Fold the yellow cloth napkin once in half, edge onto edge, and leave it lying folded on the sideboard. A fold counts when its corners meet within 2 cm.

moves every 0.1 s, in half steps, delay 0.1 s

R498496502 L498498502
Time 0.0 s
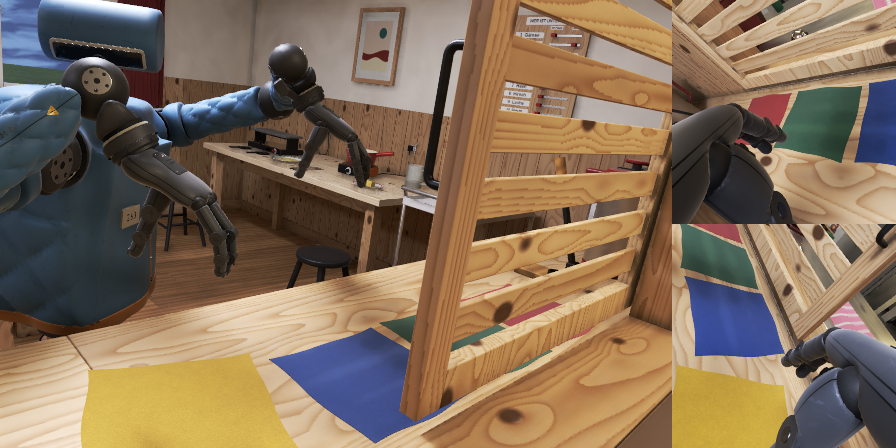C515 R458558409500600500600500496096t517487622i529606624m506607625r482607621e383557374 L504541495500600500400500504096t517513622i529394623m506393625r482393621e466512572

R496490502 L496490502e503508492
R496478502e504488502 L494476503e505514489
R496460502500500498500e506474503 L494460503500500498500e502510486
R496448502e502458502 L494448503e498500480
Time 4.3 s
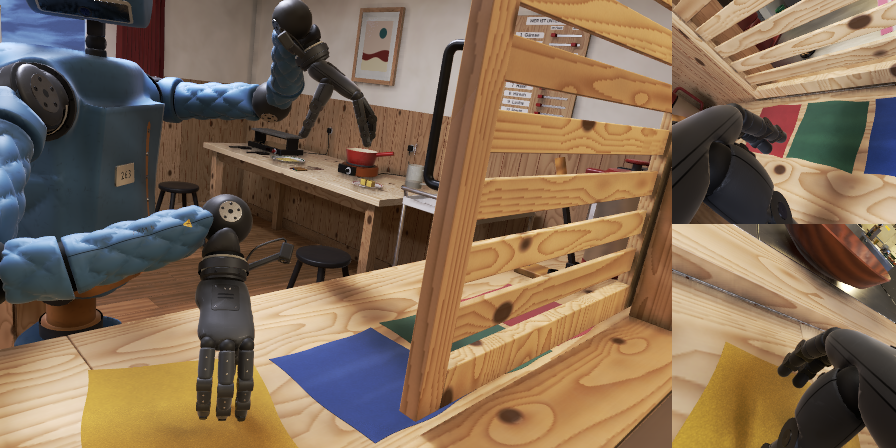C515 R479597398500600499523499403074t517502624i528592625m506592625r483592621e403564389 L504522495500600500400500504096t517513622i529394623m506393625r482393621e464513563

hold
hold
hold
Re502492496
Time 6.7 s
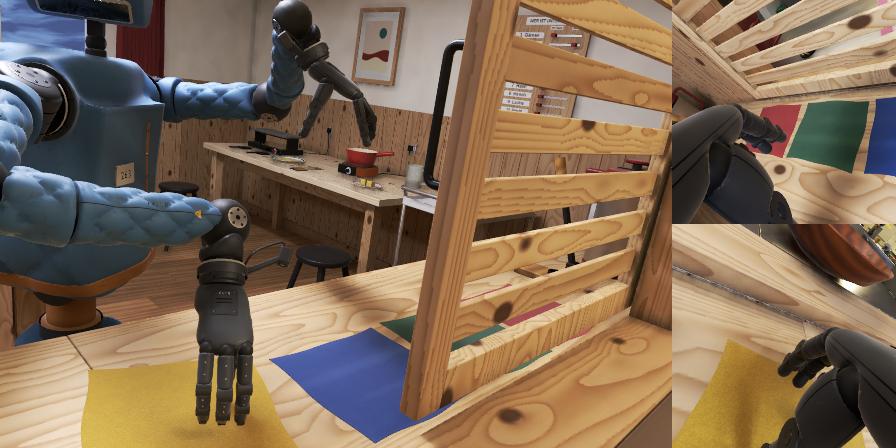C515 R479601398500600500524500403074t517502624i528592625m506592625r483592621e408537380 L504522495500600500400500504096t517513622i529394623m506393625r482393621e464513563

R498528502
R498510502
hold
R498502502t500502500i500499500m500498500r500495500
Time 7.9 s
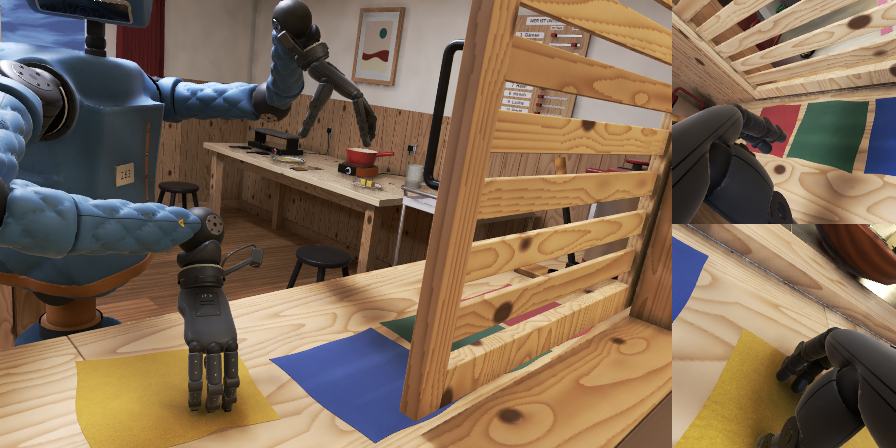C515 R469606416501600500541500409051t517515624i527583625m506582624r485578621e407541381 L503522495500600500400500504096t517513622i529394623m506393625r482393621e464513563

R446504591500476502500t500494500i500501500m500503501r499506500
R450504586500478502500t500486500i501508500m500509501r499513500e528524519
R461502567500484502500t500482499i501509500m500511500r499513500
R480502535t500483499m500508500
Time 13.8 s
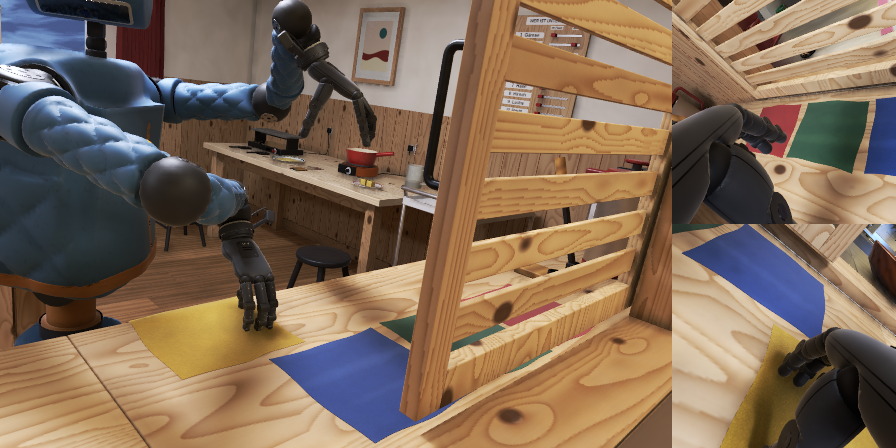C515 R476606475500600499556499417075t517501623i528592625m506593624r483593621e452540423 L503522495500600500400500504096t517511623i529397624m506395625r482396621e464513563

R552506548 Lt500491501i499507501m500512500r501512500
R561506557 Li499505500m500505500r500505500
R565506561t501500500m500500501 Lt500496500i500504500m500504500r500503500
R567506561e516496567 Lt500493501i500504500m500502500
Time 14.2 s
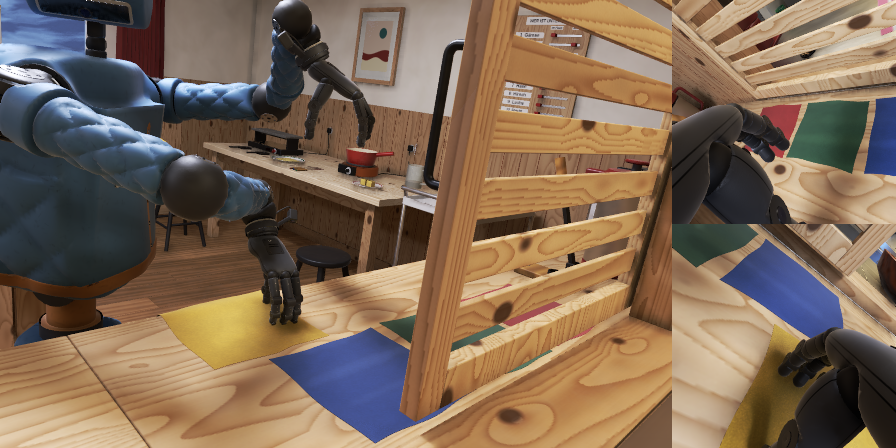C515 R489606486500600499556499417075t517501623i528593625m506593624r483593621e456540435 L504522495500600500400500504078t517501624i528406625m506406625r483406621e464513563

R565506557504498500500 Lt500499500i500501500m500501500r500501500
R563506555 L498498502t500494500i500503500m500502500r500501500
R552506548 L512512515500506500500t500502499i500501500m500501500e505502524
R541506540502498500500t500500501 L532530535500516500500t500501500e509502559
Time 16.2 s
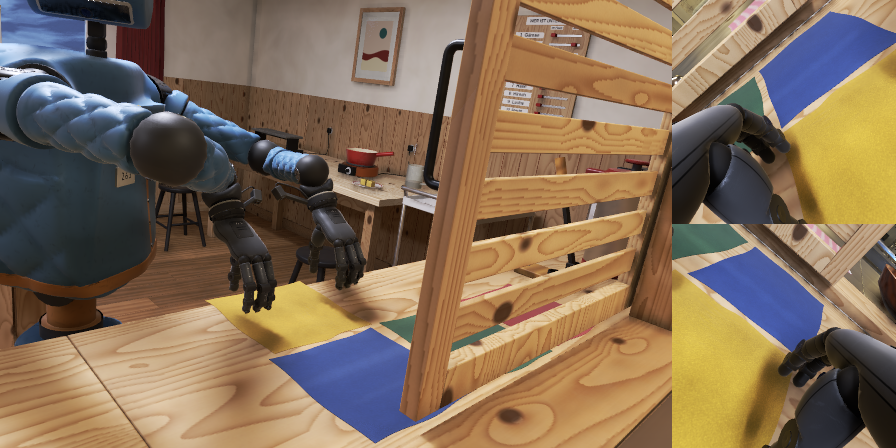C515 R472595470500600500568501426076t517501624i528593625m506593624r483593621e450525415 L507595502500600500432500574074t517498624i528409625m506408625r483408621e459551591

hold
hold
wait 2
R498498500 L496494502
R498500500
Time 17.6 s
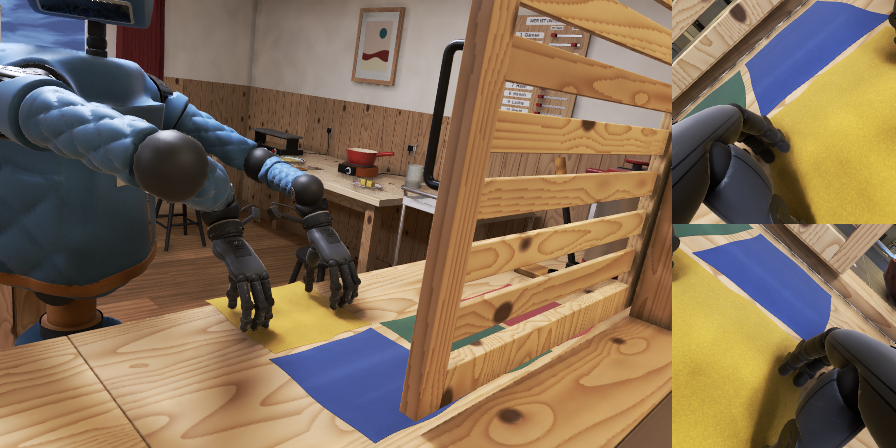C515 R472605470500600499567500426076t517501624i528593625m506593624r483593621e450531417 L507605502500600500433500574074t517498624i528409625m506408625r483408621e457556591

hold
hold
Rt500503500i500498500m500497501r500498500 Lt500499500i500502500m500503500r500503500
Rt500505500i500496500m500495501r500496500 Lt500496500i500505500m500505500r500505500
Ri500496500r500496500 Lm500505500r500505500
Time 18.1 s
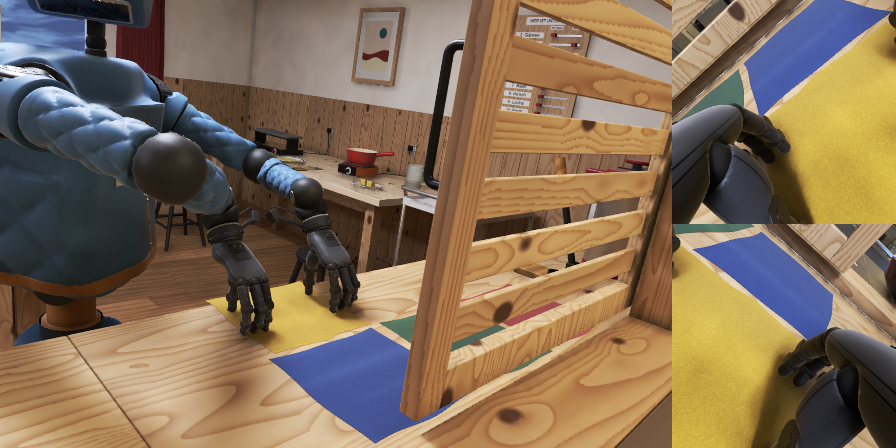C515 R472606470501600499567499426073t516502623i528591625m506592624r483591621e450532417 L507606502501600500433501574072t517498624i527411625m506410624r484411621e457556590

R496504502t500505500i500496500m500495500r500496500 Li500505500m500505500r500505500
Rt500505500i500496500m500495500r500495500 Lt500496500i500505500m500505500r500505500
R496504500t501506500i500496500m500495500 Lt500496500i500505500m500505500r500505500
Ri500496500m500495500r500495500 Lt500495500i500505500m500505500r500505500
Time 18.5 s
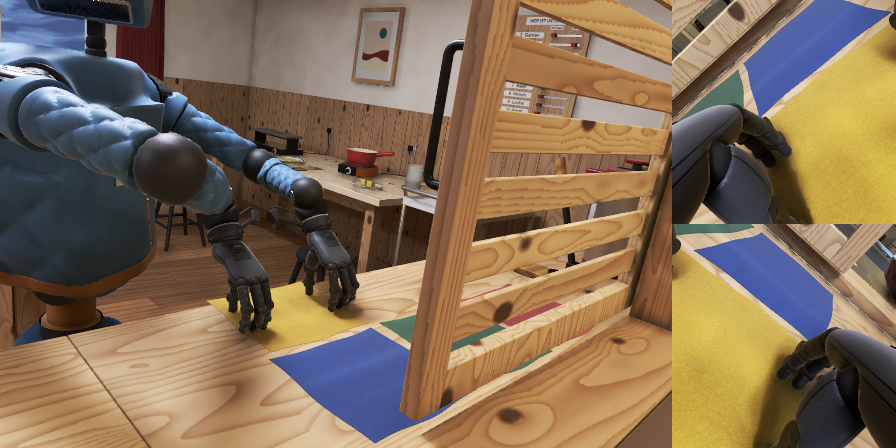C515 R472606471501600499567499426065t516505623i527586625m506588624r484586621e450532417 L507606502501600500433501574064t516496624i527416625m506416624r484417621e457556590

Rt501506500i500495500m500495500r500495500 Lt500495500i500505500m500505500r500505500
Rt501506500m500495500r500495500 Lt500495500i500505500m500505500r500505500
Rt500506501i500495500m500495501r500495500 L496504502500500500500t501495500i500505500m500505500r500505500
Rt500506501i500495500m500495501r500495500 Lt501494500i500505500m500505500r500505500
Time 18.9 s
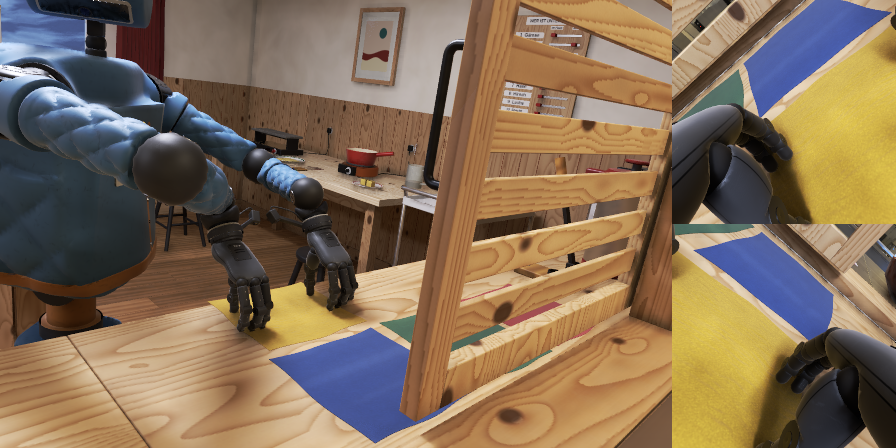C515 R472606470501600500567499426058t516508623i527581625m506583624r484580621e450532417 L507606502501600499433501574056t516493623i527420625m506422624r485423621e457557590

Rt500506500i500495500m500495500r500495500 Li500505500m500504500r500505500
Rt500504500i500495500m500495500r500495500 Lt501494500i500505500m500504500r500505500
Rt500504500i500495500m500495500r500495500 L498504502t500494500i500505500m500504500r500505500
Rt501505500i499495500m500495500r500494500 Lt500494500i500505500m500504500r500505500
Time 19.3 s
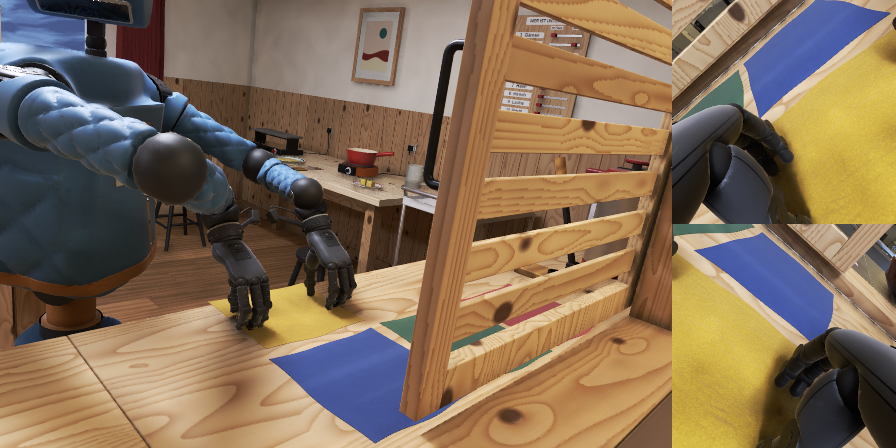C515 R472606471501600500567499426051t516510624i526576625m506578625r485574621e450532417 L507606502501600499433501574048t517490623i526423625m506426624r485429621e457557590

Ri499494500m500495500r500494500 L498504504500500500500t500494500i499505500m500504500r500505500
Rt500506500i499494500m500495500r501494500 Lt500494500i499505500m500504500r500505500
Rt500506500i499494500m500495500r501494500 Lt500494500i499506500m500504500r500505500
Rt500506500i499493499m500495500r501494500 Lt500494500i499506500m500504500r500505500
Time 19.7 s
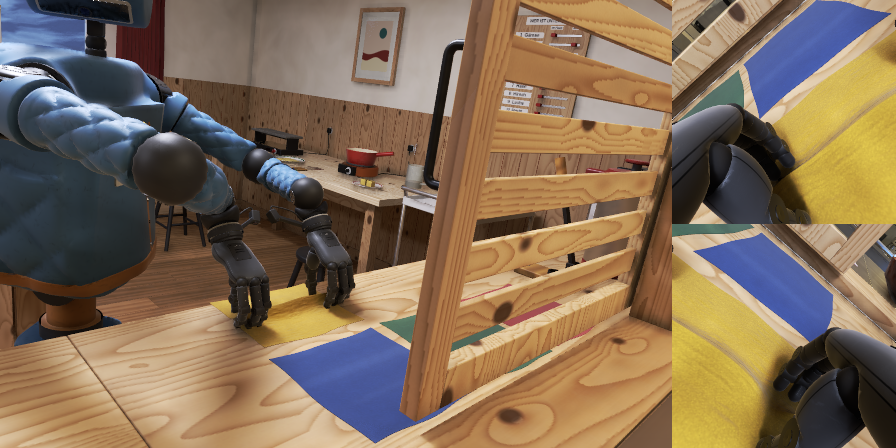C515 R472606470501600500567499426042t516513624i526571625m506572625r486566621e450532417 L507606502501600499433501574037t516485623i526430625m506432624r486436621e457557591

Rt500506500i499493499m500495500r501494500 Lt500494500i499506500m500504500r500505500
Rt500507500i499493500m500495500r501494500 Lt500494500i499506499m500504500r500505500
Rt500507500m500495500r501494500 Lt500494500i499507499m500504500r500505500
Rt500508500i500495500m500495500r501494500 Lt500493500m500504500r500505500
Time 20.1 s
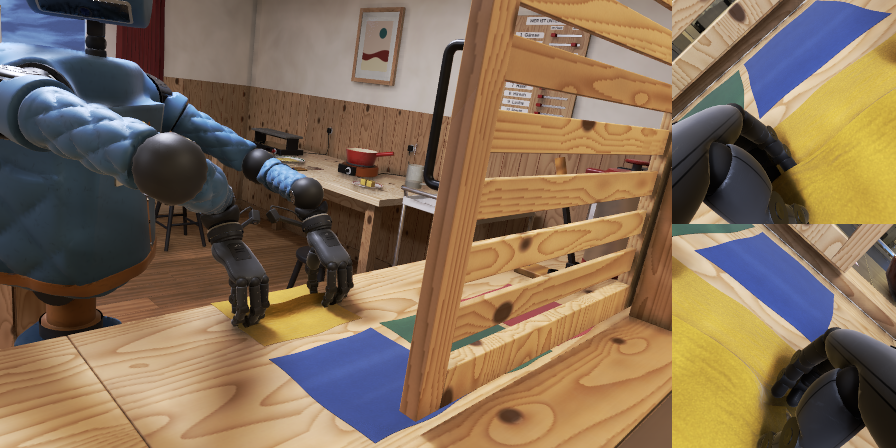C515 R472605471501600500567500426031t516517624i525564625m506565625r486558621e450532417 L507605502501600499433501574027t516480624i525437624m506437624r486442621e457557591

Rt500508500i499493500m500495500r501494499 Lt500493500i500504500m500504500r500505500
Rt500508500m500495500r501494499 Lt500493499i500503500m500504500r500505500
Rt500509500i499493500m500495500r501494500 Lt500492499i500504500m500504500r500506500
Rt500509499i500497499m500495500 Lt500493500i500504500m500505500r501506500
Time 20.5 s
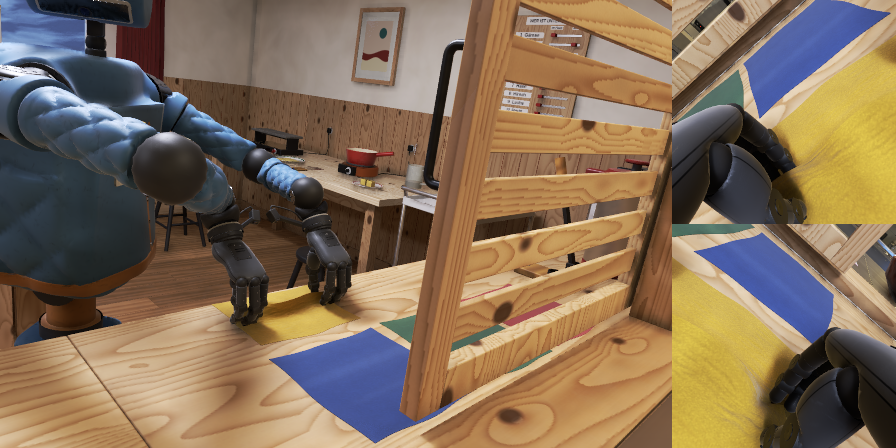C515 R472605471501600500567499426020t516522624i524558626m506559625r487550621e450532417 L507606502501600499433501574015t517474623i525442624m506442624r487449621e457556590

Rt501503499m500495500 Li500504500m500505500
Rm500495500 Lt500494500i500504500m500505500
Rm500494500 Lt500493500i500504500m500505500
Rt500501500m500495500 Lt500493500i500505500m500505500
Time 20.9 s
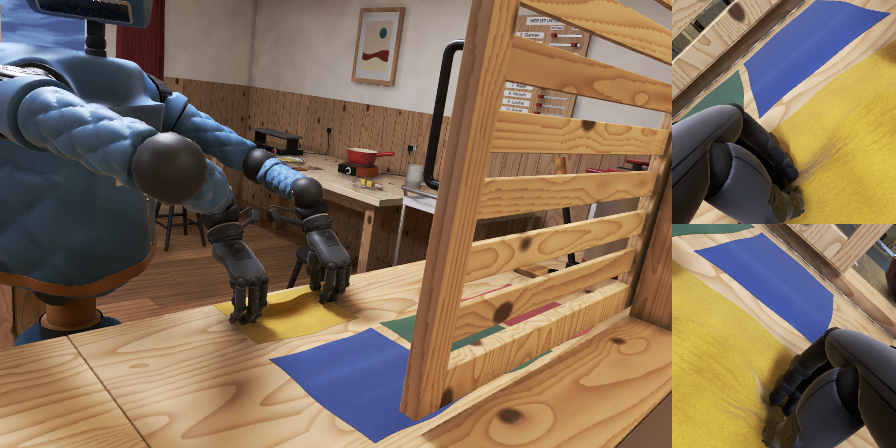C515 R472606471501600500567499426014t517524623i524557625m506553625r487548621e450532417 L507605502501600499433501574005t517469624i524447625m506448625r487453621e457556590

Rm500495500 Lt500497500i500505500m500505500
Rt500507499i500497499m500499499 L498506502t500495499m500502499
Rt501513497i499494498m500498498 Lt501488497i500505498m500503498
Rt501518496i499491497m500497498 Lt502481495i499508497m500504498
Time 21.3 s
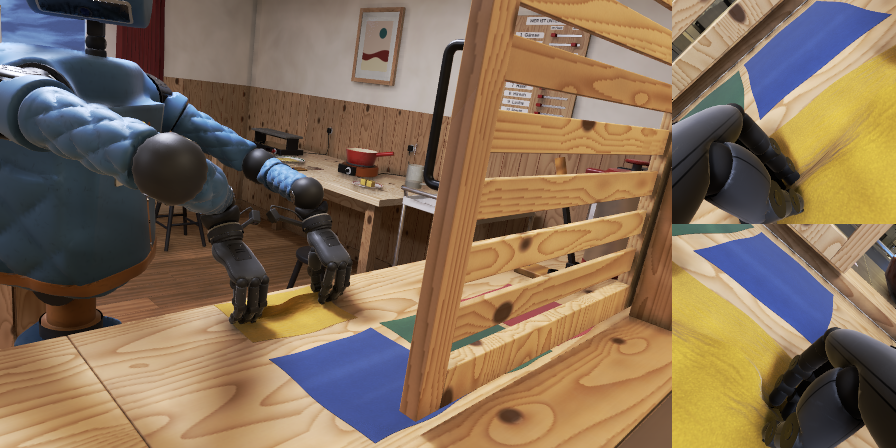C515 R472606471501600500567499426010t517526623i524556624m506550624r487548621e450532417 L507605501501600499433501574003t516469625i524449625m506451625r487453621e457556590

Rt501516496 Lt502478493i499510496m500506497
Rm500497499
Rt502513497i499493498m500497499
Rm500496499
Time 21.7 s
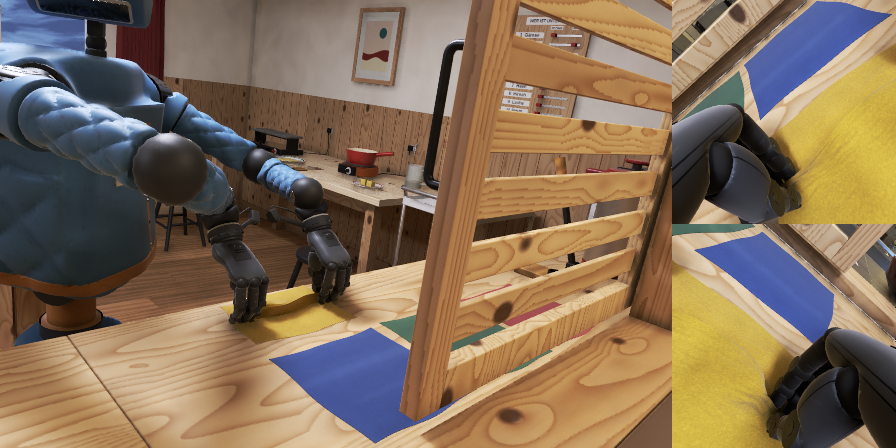C515 R472606471500600500567500426001t517533622i524553623m506549623r487548621e450532417 L507605501501600499433501574000t516465624i524449625m506450625r487453621e457557590

Ri499493498
Rt502513496i499492497m500495498
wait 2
R496496498 L499498506
R496486498500500502500 L499488506502500502500
R494470499e501478494 L499470506
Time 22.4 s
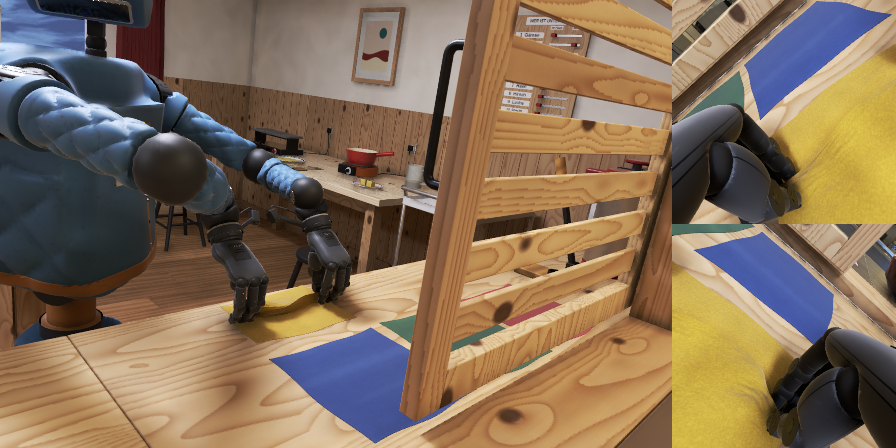C515 R472605470500600500567500426000t517534623i524551624m506548624r487548621e450532417 L507605502501600499433501574000t516465624i524449625m506450625r487453621e457556591

R492456501m500496499e502472496 L499454508
R491448505e502472498 L495446513
R491448509t501513496e502474500 L493448513
R493466507500500500500i499492497m500496498e502484502 L497466508
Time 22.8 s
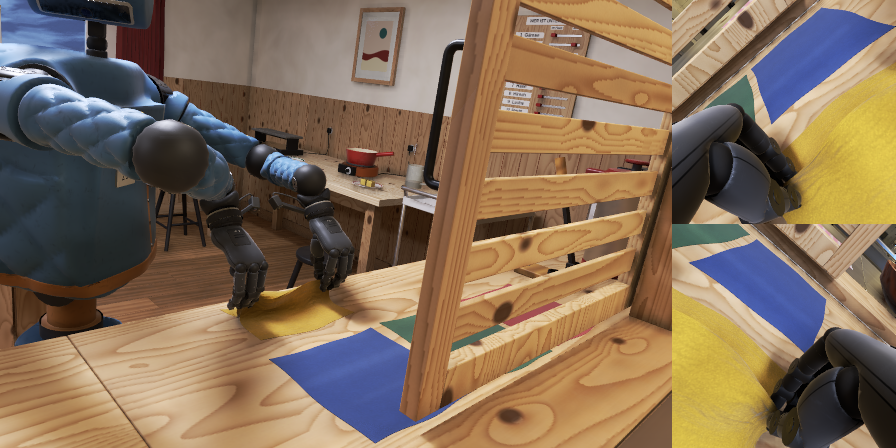C515 R471597471500600500567500426000t517535623i524551624m506546624r487548621e450527416 L507597503500600500433500574000t516465624i524450625m506450625r487453621e458553593

hold
Rt502514496
L498498500
hold
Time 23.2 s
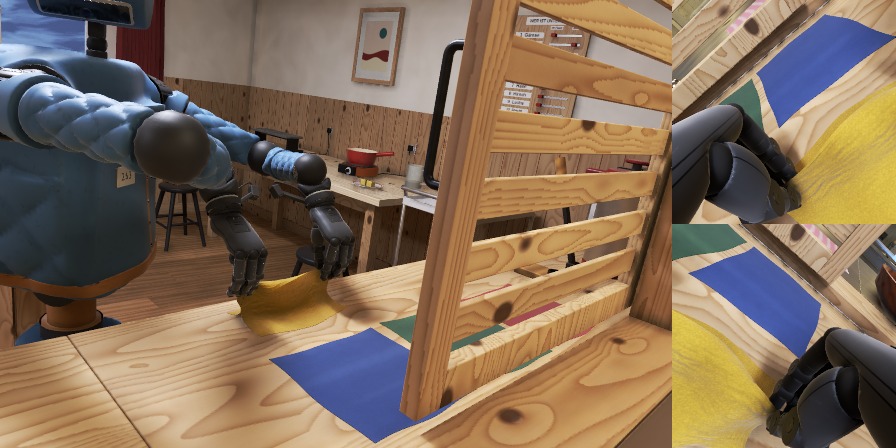C515 R470593471500600500567500426000t517535623i524551624m506546624r487548621e451525416 L507593504500600500433500574000t516465624i524450625m506450625r487453621e459551594

Ri499491497
R496496498 L500496504
R494494497 L503494506
R494492497t501515495e498492498 L503492506
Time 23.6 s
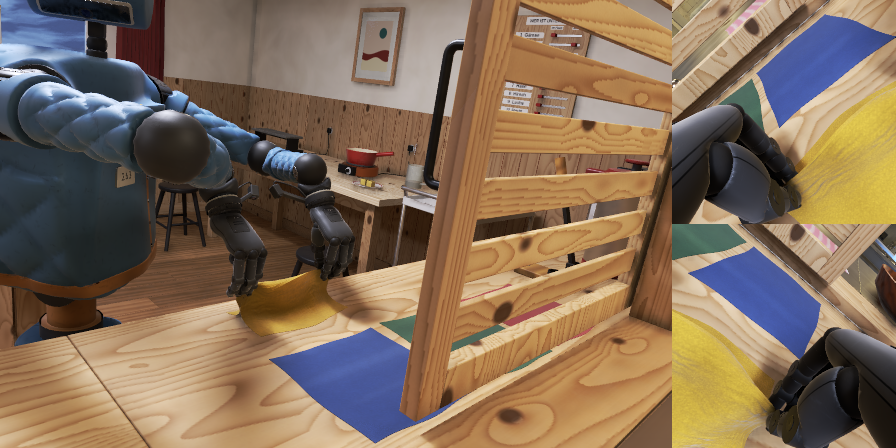C515 R470593471500600500567500426000t517535623i524550624m506546624r487548621e451525416 L507593505500600500433500574000t516465624i524450625m506450625r487453621e459551594

R494494497e500484500 L502494504
hold
Ri499490496
hold
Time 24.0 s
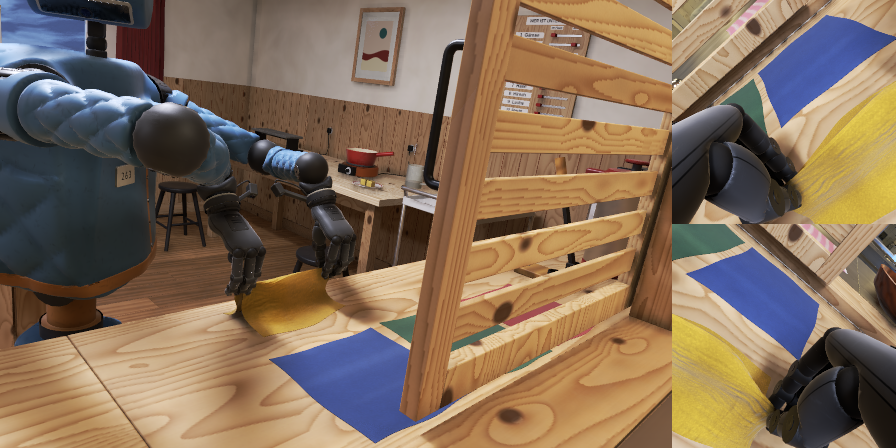C515 R470592471500600500567500426000t517535623i524551625m506546624r487548621e451522416 L507592505500600500433500574000t516465624i524450625m506450625r487453621e459551594

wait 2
R498514500 L498514502
R498532502 L496532500
R498544502 L496544500
R498544502500500498500 L496544500
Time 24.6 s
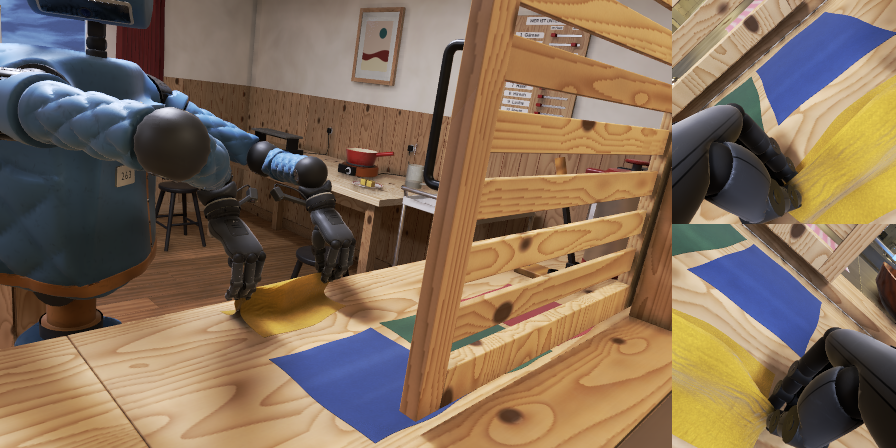C515 R470597471500600500567500426000t517535623i524551625m506546624r487548621e451526417 L507597505500600500433500574000t516465624i524450625m506450625r487453621e458554594

R498538502 L496536500498500498500
R498528502 L494532501
R498522502e503508508 L498522500
R498516500 L498512498
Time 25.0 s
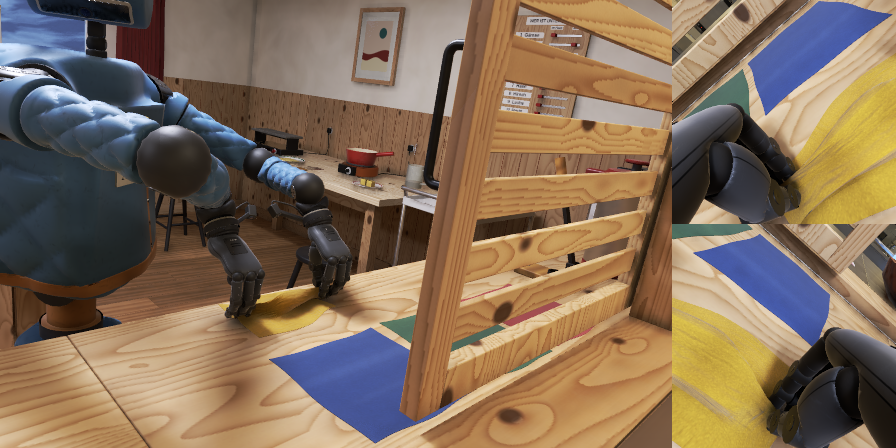C515 R470604471501600500567499426000t516536623i524553625m506547624r487548621e451530418 L507605505501600499433501574000t516465624i524449625m506450625r487453621e456557593

R496510500 L498506500
hold
hold
hold
Rt503508498i499493497m500501500r500504501 Lt502487496i500506498m500502499r500496501
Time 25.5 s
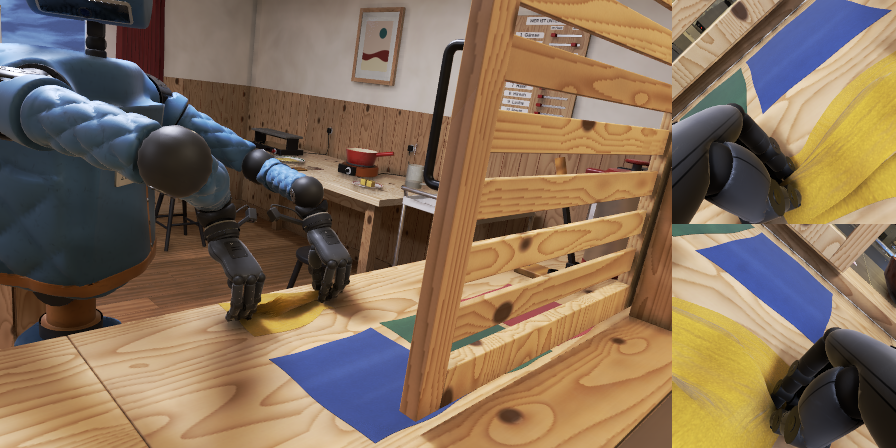C515 R471605471501600500567499426000t515538622i524553625m506546624r487548621e451530418 L507605504501600499433501574000t516464624i524449625m506450625r487453621e456557593

Rt502490502i501512502m500520504r499516503 Lt501506501i501487502m500483502r498480503
Rt502469502i503532501m500541502r497534502 Lt500528501i503467501m500468501r497462502
R496506498t501462501i503535500m500542500r497535499 Lt500536500i504463500m500461499r497463499
Rt500466498i503533498m500531497r498523498 Lt500537498i503469498r498477497
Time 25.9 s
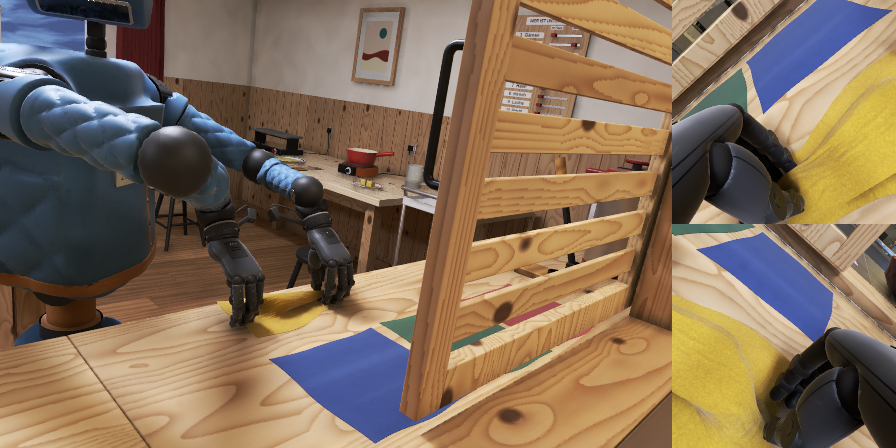C515 R470605472501600500567499426035t517520625i525569627m506574627r485573624e451530418 L507605504501600499433502574032t517476625i526428627m506426627r485424625e456557593

R498506498t500477497i503527495m500518497r499511498 Lt500529496i502483497m500486498r499490498
Rt500494499i502520495m500506499r499508499 Lt501519495i501494498r499494499
Rt500502500i501513496m500500501 Lt500511497i500499500
Rt500506501i500497501m500499501 L496500502500500500500t500504499r500498499
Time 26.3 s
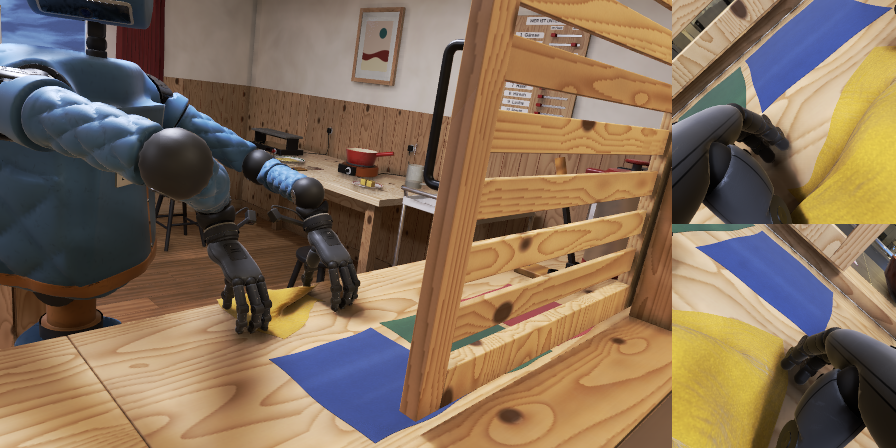C515 R470606471501600500567499426088t517495623i529604621m506596624r483593622e452530418 L507606504501600499433501574089t517512620i528405624m506406624r483406622e456557593

Rt500505501i499491503m500498501 L496500500t500493502
Rt500504501i499491503 Lt500489503i500501500
Ri499495502 Lt500490503
Rm500497501 Lt500492502
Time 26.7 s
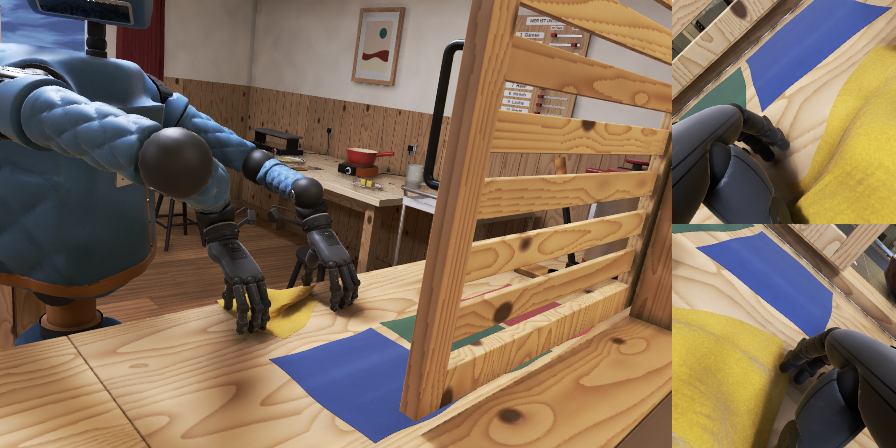C515 R470606471501600500567499426081t517499623i528595624m506596624r483594622e452530418 L507606504501600499433501574084t517506622i528406625m506406624r483406621e456557593

Lt500492501
Rt499503501 Lt500492501
Rm500496500 Lt500493501
Lt500494501
R496492500t500505500i500499500m500499500r500496499 L498490500
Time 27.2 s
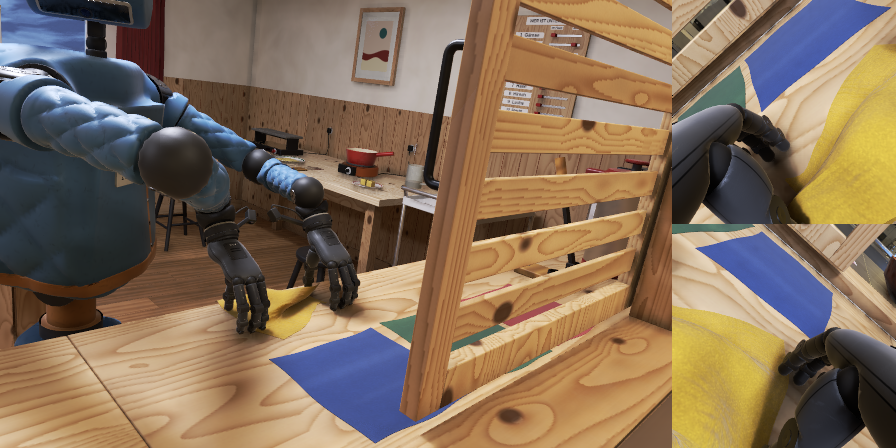C515 R470606471501600500567499426078t517500624i528594625m506595625r483594622e452530418 L507606505500600500433500574079t517501623i528406625m506406624r483406621e456557593

R498474500t500510500i500495500m500499500 L498474500t500494500
R496450496t501515500i499492501m500498500r500497500 L502450502t500498500
R489432493500500500500t500494500i500502500m500501500r500504500 L505430507500500500500t500503500
R489444493 L505440507t500504500e513466505
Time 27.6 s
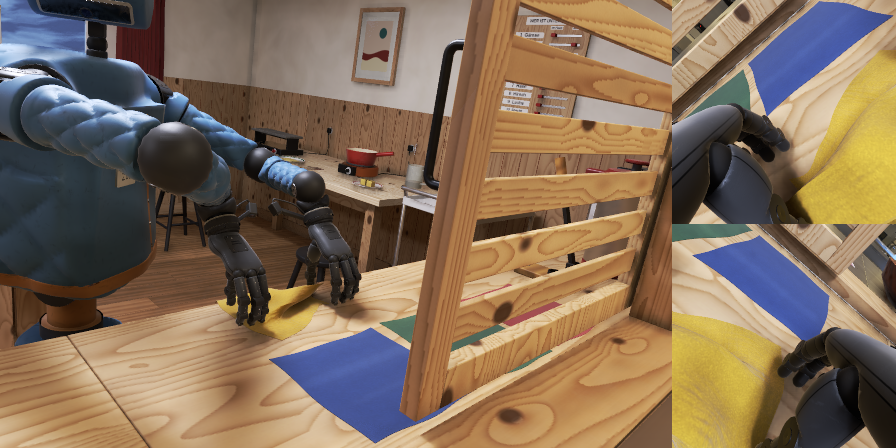C515 R470600471501600500567500426064t517510624i527589625m506592625r484590621e451527417 L507601505500600500433501574073t517496624i528406625m506406624r483406621e457555593

R494472499t500489499r500503500 L500472504t500503500
R498494500
hold
R498498500
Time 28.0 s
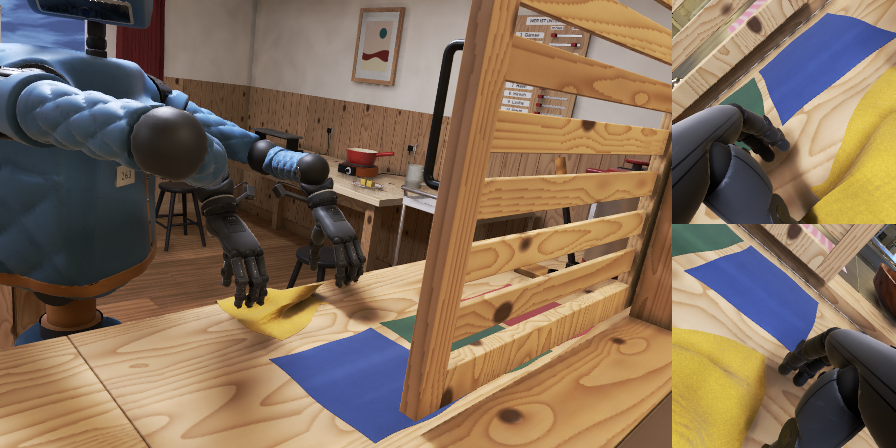C515 R469593470500600500567500426078t517500624i528594625m506594625r483594621e450524415 L508593506500600500433500574077t516500624i528406625m506406624r483406621e459551594

hold
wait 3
R489490493 L483502494502492502500t500499500i500503500m500504500r500504500
R480482486 L470506487502482502500t500493500i499509500m500509500r501509500
R476480483e490484481 L464508484502478502500t500490500i499512500m500512500r501512500
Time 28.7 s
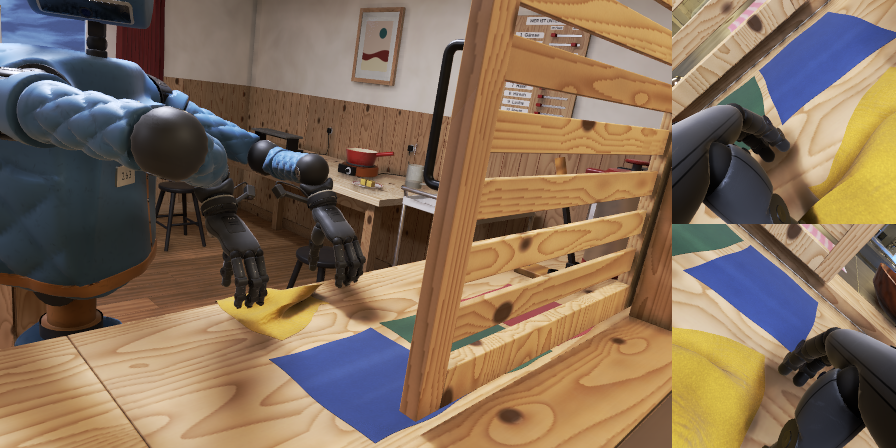C515 R468593469500600500567500426078t517499624i528594625m506594625r483594621e450523414 L507594505499600500431499572077t516500624i528407625m506407624r483407621e459551594

R478482482e492470487 L464508488502478504500t500490500i499510500m500506500r500505500
R478482482e493462489 L466508488502478504500t500492500i500505500m500505500r500505500
R480482486e492470487 L469506490502480502500t500498500m500503500
R487486491e493490491 L479502492t500498500m500503500
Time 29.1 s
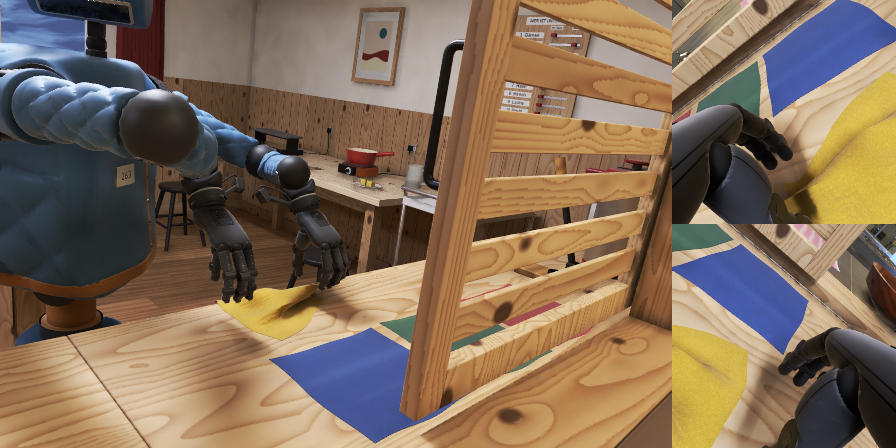C515 R463589465500600500567500426078t517499624i528594625m506594625r483594621e448518411 L500596502497600502420497560054t516489624i527419625m506417624r484417621e458554591

Re497500494 Li500503500m500501500
L498498502500500500500t501489498i499507499m500503499
L498498502t500499500i500501500m500501500
R498496502500500500500 Lt500502500i500497500
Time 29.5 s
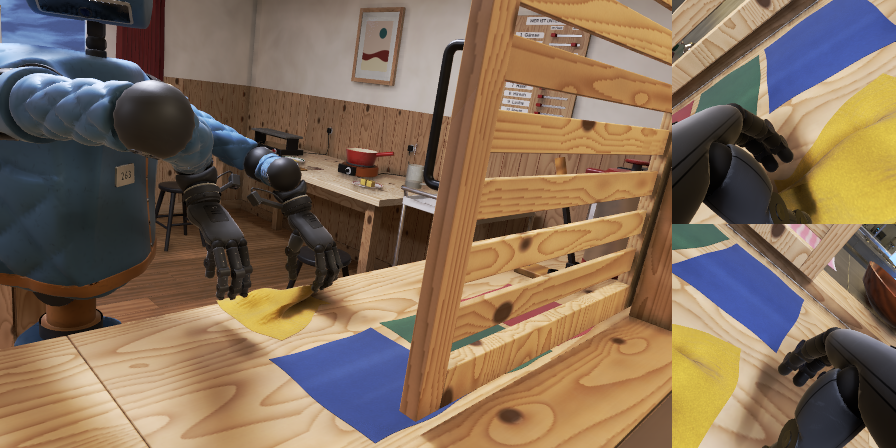C515 R462588464500600500567500426078t517499624i528594625m506594625r483594621e447516410 L497597501497600502417496556043t517482623i526424624m506421624r484419621e458555590

hold
L496510502m500499500
L495532505498500498500
L495542507
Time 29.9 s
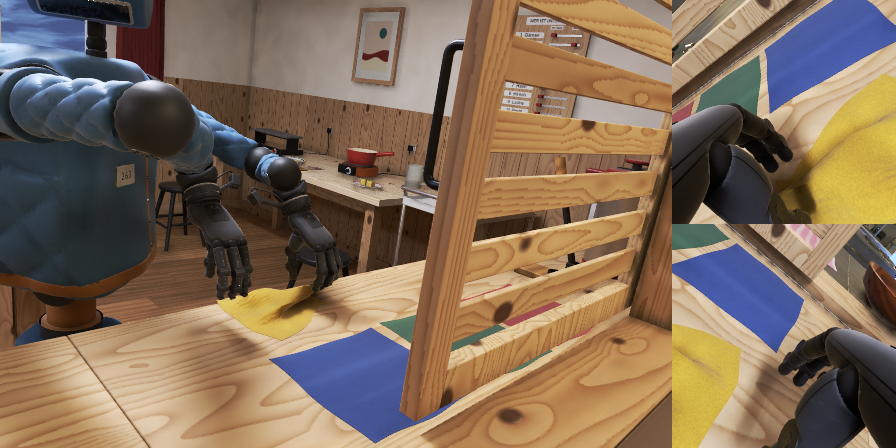C515 R462587464500600500567500426078t517499624i528594625m506594625r483594621e447516410 L497597501497600502417496556049t517486624i527420625m506420624r484419621e458555590

L496534504
R498498500 L496522502
L496514502
L498508502
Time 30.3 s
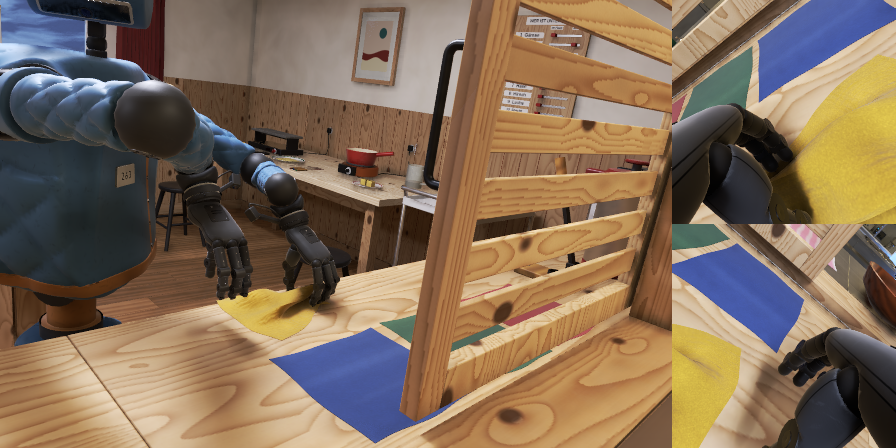C515 R462588464500600500567500426078t517499624i528594625m506594625r483594621e447516410 L497605502498600501417497556050t517486624i527420625m506420624r484419621e455560591

L498506502
hold
hold
Lm500499501
Li500498501
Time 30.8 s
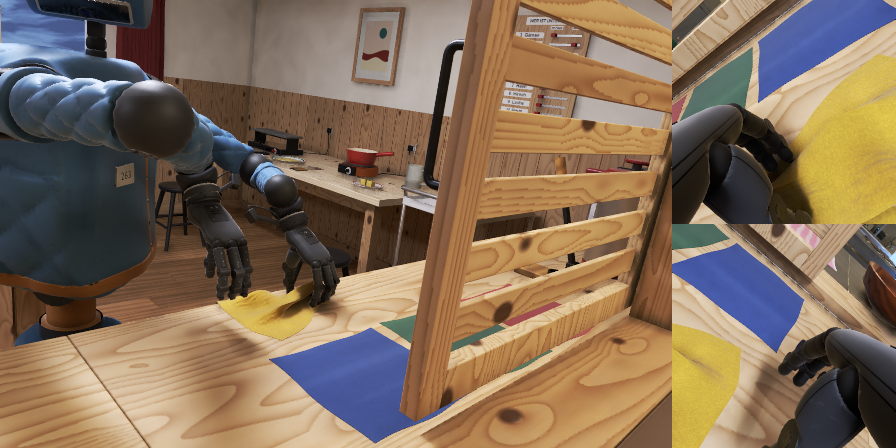C515 R462588464500600500567500426078t517499624i528594625m506594625r483594621e447516410 L497605502498600500417498556049t517487624i526421625m506421624r484419621e455560591

hold
L498506502t500503500i501494501m500496501r500497500
L506506497502502500500t500508500i501487500m500489501r499492500
L513506492502504500500t500514500i502480499m500481500r499487500
L517508490500504500500t500517500i502475497m500475498r499484500
L517506488500504500500t500517498i502478495m500470497r498483500
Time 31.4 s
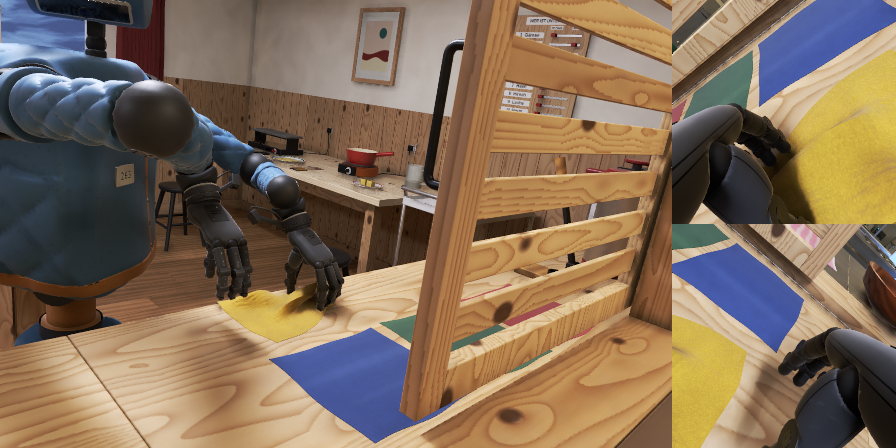C515 R462588464500600500567500426078t517499624i528594625m506594625r483594621e447516410 L499606500500600500418499557074t517497624i528405625m506409624r483409621e456560590

L515506490500504500500t500513497i501492498m500474496r499490500
L511504491500504500500t501510497i500500501m500484497r499493500
L507502495500504498500t500507498i500503502m500504502
L504500498498504498500m500512503
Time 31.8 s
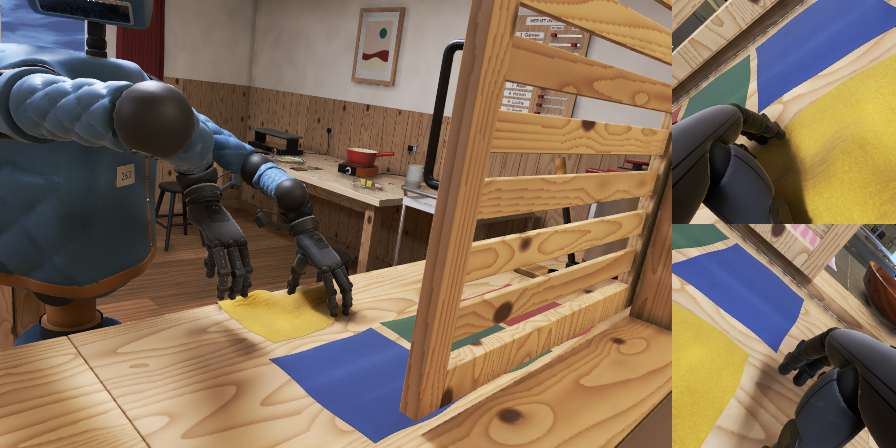C515 R462588464500600500567500426078t517499624i528594625m506594625r483594621e447516410 L503606497500600500420500560096t517515621i529392623m506380622r482393621e456559586

Li500502501m500512503
L498500500500502500500t500499500i500502501m500508502
Lt500497501
L496502502t500497501m500506501
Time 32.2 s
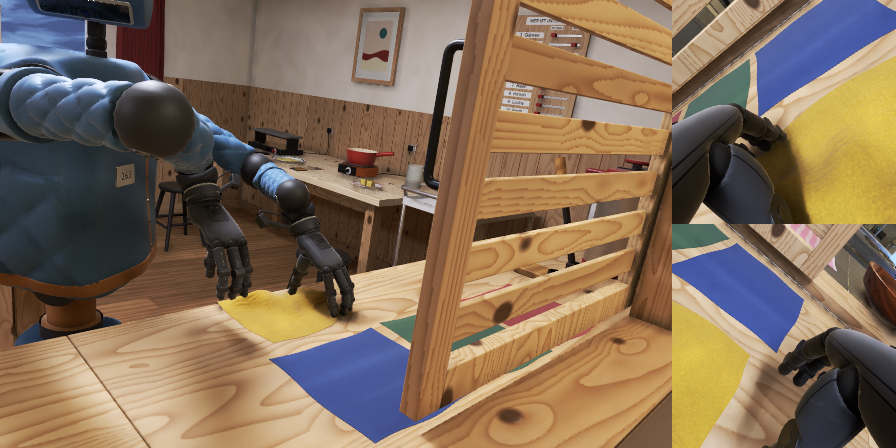C515 R462588464500600500567500426078t517499624i528594625m506594625r483594621e447516410 L503606497501600499421501561096t517516621i529395624m506390624r482393621e456559586

L496502502t500497501m500506501
Lt500496501i500499500
Lm500505501
Lt500497501
Lt500497501m500505501
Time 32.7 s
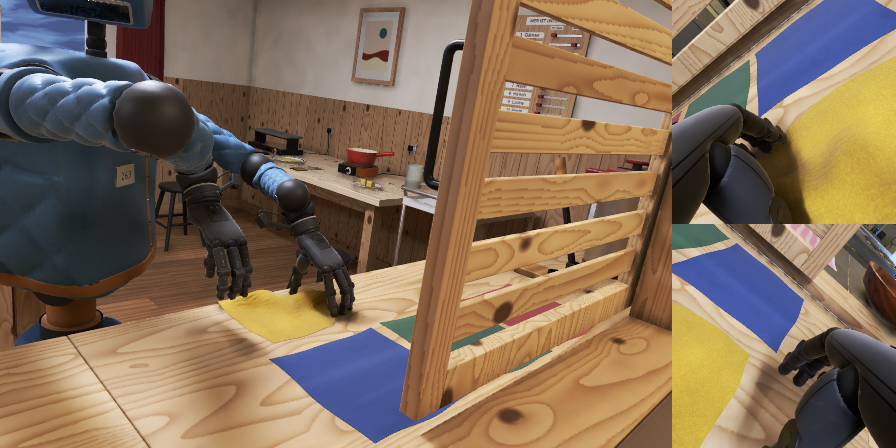C515 R462588464500600500567500426078t517499624i528594625m506594625r483594621e447516410 L503606497501600499421501561096t517513622i529395624m506393624r482393621e456559586

hold
Lt500497501
Lt500497501
Lt500496501
Lm500504501
Lt500496501
Lt500496501
Lt501496501
Lm500503501
Lt501497500
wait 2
Lm500502501
